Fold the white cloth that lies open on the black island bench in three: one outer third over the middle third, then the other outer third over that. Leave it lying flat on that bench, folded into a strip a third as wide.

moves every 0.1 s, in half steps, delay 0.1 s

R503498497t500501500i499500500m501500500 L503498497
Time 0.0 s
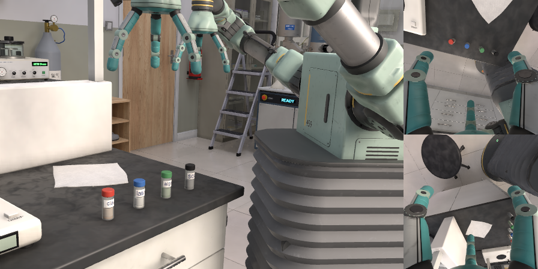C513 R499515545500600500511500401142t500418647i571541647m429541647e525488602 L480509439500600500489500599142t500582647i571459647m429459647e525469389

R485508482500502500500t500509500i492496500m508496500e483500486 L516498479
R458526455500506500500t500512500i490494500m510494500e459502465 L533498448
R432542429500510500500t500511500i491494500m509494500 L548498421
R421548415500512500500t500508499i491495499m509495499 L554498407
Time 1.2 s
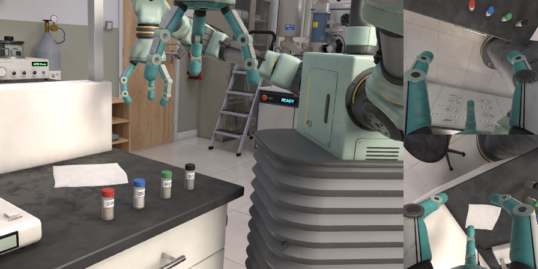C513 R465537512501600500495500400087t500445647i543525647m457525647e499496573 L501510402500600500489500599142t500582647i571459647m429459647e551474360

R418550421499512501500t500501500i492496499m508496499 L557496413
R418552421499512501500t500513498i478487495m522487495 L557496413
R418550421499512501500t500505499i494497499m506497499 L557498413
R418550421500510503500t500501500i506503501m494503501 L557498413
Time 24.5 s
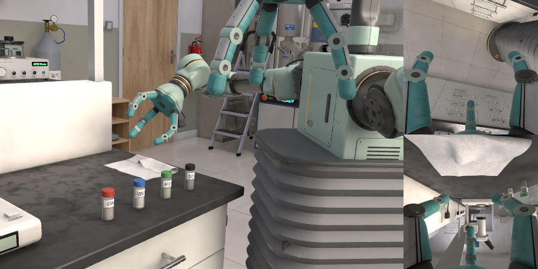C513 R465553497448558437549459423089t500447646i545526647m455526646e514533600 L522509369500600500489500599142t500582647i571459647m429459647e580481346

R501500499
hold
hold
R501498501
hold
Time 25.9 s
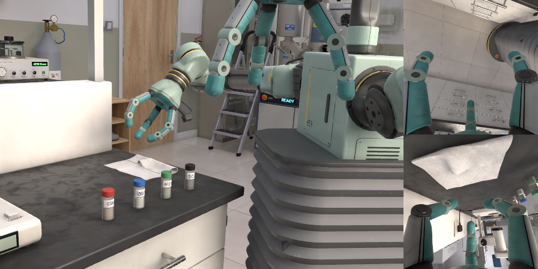C513 R465554496451575455518458411050t500466645i528516644m472517644e505526590 L521509369500600500489500599142t500582647i571459647m429459647e580481346

R503500500511532469500t500497501e470460453
R503500500511532469500
R501500501511532469500
R500500500513532468500
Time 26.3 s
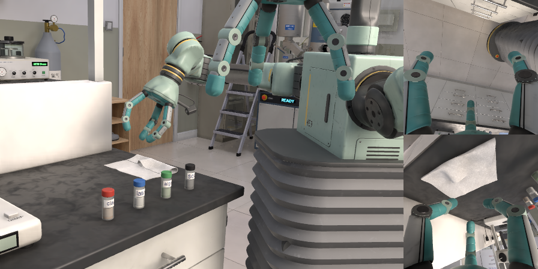C513 R465555497459586470492464407057t500463646i531518646m469518646e499519582 L521509369500600500489500599142t500582647i571459647m429459647e580481346

R500500500514532469500m499501500
R500500500514532469500
R501502501513532470500
R501502501511534469500
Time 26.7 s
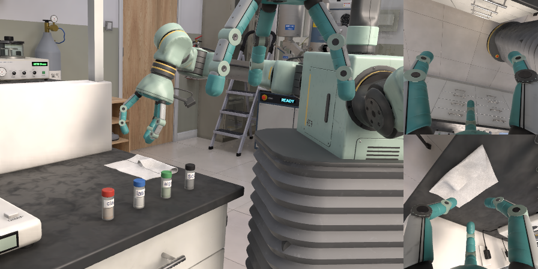C513 R465556497474596486465477409060t500462646i533519646m467519646e494513572 L521509369500600500489500599142t500582647i571459647m429459647e580481346

R501502501511532469500
R499502501511532469500
R500502500511528472500
R501500501509524477500
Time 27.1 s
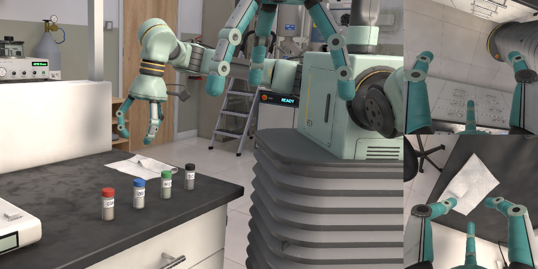C513 R466557497489599495447490416060t500462646i533519646m467519646e492511566 L521509369500600500489500599142t500582647i571459647m429459647e580481346

R503498503506516486500
R503498503
hold
hold
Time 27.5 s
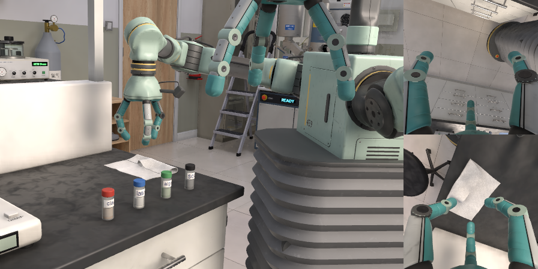C513 R466557497500600500437500423060t500462646i533519646m467519646e491510562 L521509369500600500489500599142t500582647i571459647m429459647e580481346

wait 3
R501498504
R503496506
hold
hold
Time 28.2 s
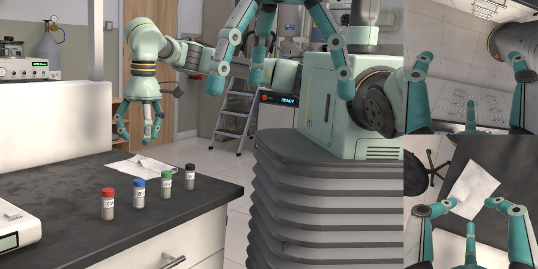C513 R466557497500600500437500422060t500462646i533519646m467519646e491510562 L521509369500600500489500599142t500582647i571459647m429459647e580481346

hold
R501538504500502500500
R500574506500504500500
R501590507
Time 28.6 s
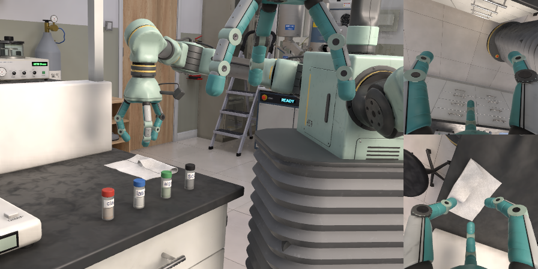C513 R466560498499600500436500423060t500462646i533519646m467519646e491511563 L521509369500600500489500599142t500582647i571459647m429459647e580481346

R501574504
R503550503
R503532500500500500500
R503518500
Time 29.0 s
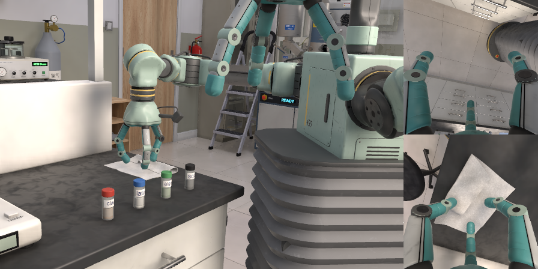C513 R466574498500600500436500424060t500462646i533519646m467519646e491521564 L521509369500600500489500599142t500582647i571459647m429459647e580481346

R501510501
hold
hold
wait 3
R503502503500490500500m500500501
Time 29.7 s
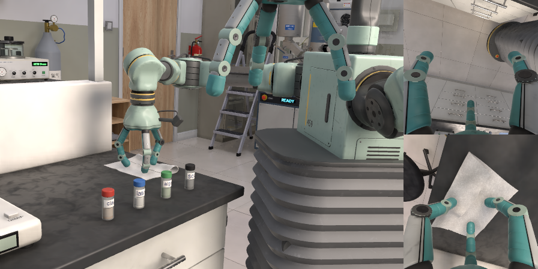C513 R466575498500600500436500424060t500462646i533519646m467519646e491522564 L521509369500600500489500599142t500582647i571459647m429459647e580481346

R503502503500474500500
R503502503500452500500t500500501
R501502501500432500500i501500501
R501504501500414500500
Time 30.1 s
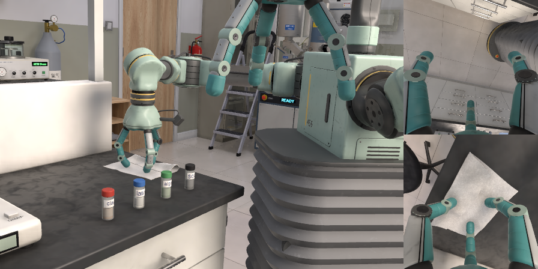C513 R466575498500600500450500413059t500462647i533519646m467518647e491521564 L521509369500600500489500599142t500582647i571459647m429459647e580481346

R501502501499402499500m500502500
R503502503499394499500
R501502504499392499500
R503502503500390500500i500499500
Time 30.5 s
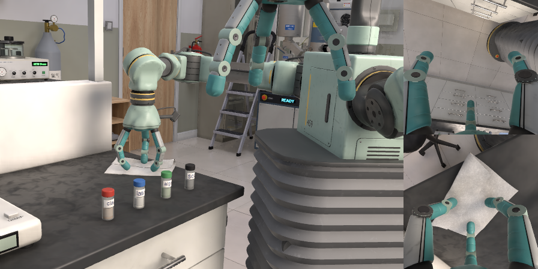C513 R466574498500600500514500401060t500463647i533520647m467519647e491516564 L521509369500600500489500599142t500582647i571459647m429459647e580481346

R500504503499390501500
R501502501499390501500t500499500
R501502501499392499500
R503504503500392500500
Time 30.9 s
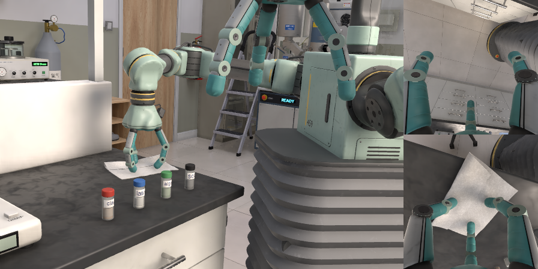C513 R466574498500600500566500425059t500462647i533519647m467519647e491513564 L521509369500600500489500599142t500582647i571459647m429459647e580481346

R503502503500390500500t500499500i501499500
R503502503500390500500m499500500
R501502501499390499500
R501504501499392499500
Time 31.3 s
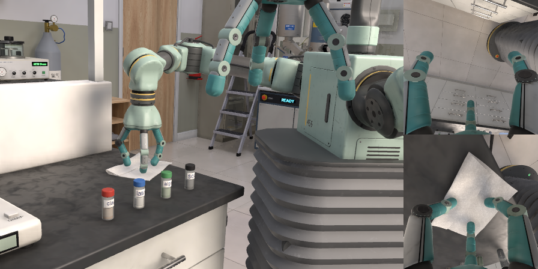C513 R466575498500600501598500480059t500462647i533518647m467519646e492509563 L521509369500600500489500599142t500582647i571459647m429459647e580481346

R501504501499396499500i501500500
R503502503500404500500
R507502510500420500500i501501500
R514502517500436500500
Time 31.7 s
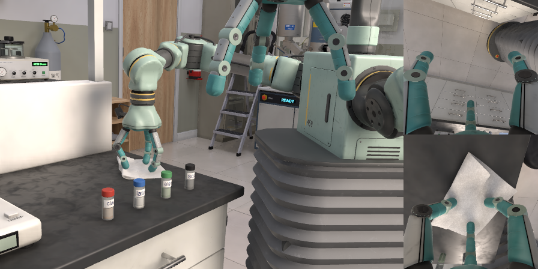C513 R466575498500600500589500545059t500462646i533518646m467519646e492506563 L521509369500600500489500599142t500582647i571459647m429459647e580481346

R523504526499450499500
R528504531499454499500i502501500
R531504537500460500500
R531504537501462499500
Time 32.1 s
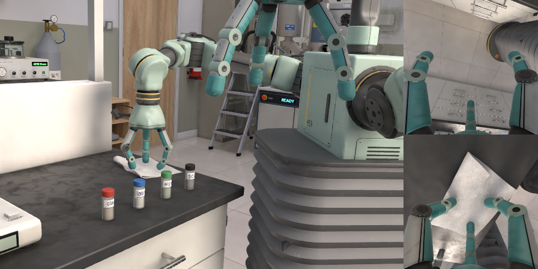C513 R470575502499600500573501568060t500461647i533518646m467518646e494505568 L521509369500600500489500599142t500582647i571459647m429459647e580481346

R528502534501470499500
R524504527501476499500m499502501
R517504520501484499500t500501500i501501501
hold
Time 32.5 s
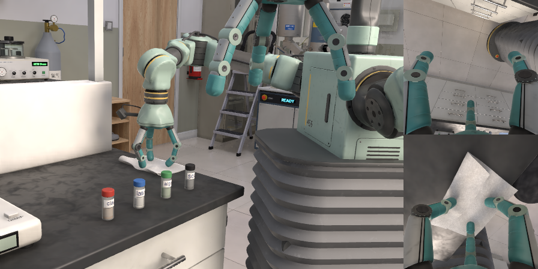C513 R473575506499600500562501578060t500461647i533519646m467518646e496504572 L521509369500600500489500599142t500582647i571459647m429459647e580481346

hold
Rm499502501
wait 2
R504504507i501502501
R506504509t500501500
R507504510500502500500
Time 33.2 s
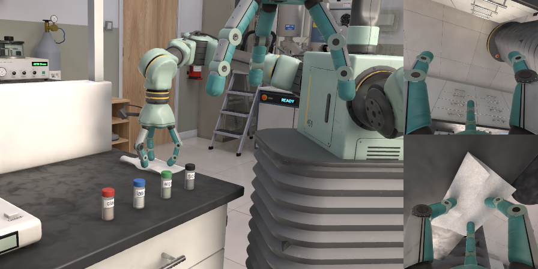C513 R474575507500600500560500580060t500462647i533519647m467519647e496504573 L521509369500600500489500599142t500582647i571459647m429459647e580481346

R507504510
R507504510
R506504509500502500500m498502501
hold
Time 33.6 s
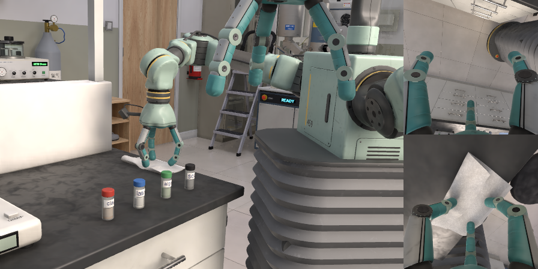C513 R474574508500600500561500579059t500462647i533519647m467519647e497504574 L521509369500600500489500599142t500582647i571459647m429459647e580481346

Ri501502500
hold
hold
R503482503i501501500
R503466503499500501500t500496500i504503500m495505500
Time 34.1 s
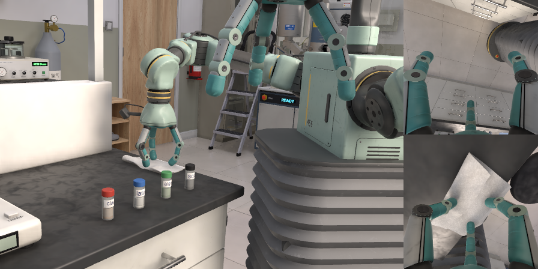C513 R475574508500600500562500579060t500462647i533520647m467519647e497504574 L521509369500600500489500599142t500582647i571459647m429459647e580481346

R499458499489502508500t500486500i511506500m487508500
R500464497477504517500t500485500i512506500
R515476518467504524500m491504499
R534484543465502527500
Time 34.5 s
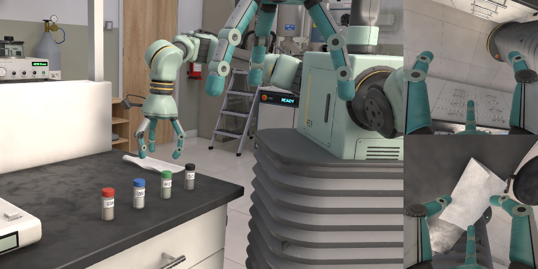C513 R474569508494599492562510578085t500450647i543525647m456526647e499502578 L521509368500600500489500599142t500582647i571459647m429459647e580481346

R542496554466500525500
R539504548472500523500
R531510540476500518500
R528512534477500517500
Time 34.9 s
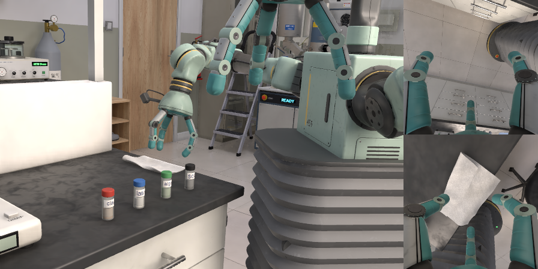C513 R481568516477593472559536572090t500447647i546526647m454527646e514511600 L522509369500600500489500599142t500582647i571459647m429459647e580481346

R524518530476500518500
R523524526474500520500
R520528526473500521500
R518528524472500523500
